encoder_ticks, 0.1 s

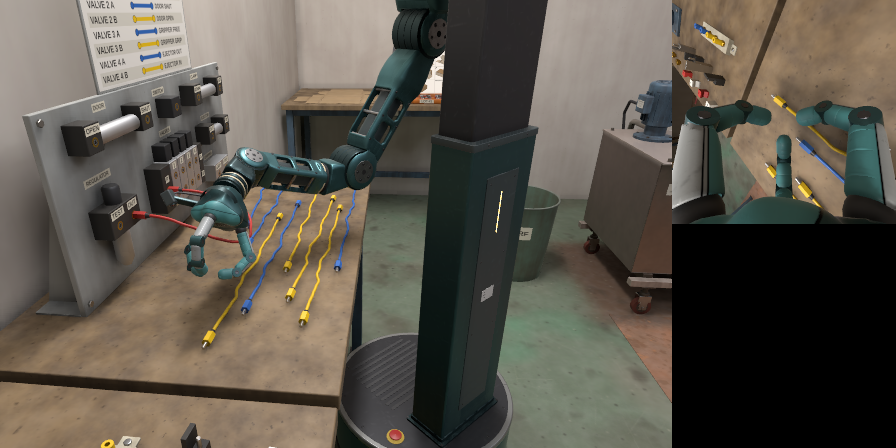R joints -87 30 79 60 -51 121, -21 617 885, -40 52 -76, 50 -57 -65, 32, tips 0 -25 137, 21 12 136, -21 12 136. Torso joints 610. Base. Camera -690 864 1290, 71 -56 -42, -62 -78 -2
1062,2384,2946,2734,1473,3428,32,0,-25,137,21,12,136,-21,12,136,610,0,0,2048

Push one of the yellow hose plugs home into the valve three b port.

1024,2408,2839,2777,1560,3373,32,0,-25,137,21,12,136,-22,13,136,610,0,0,2048
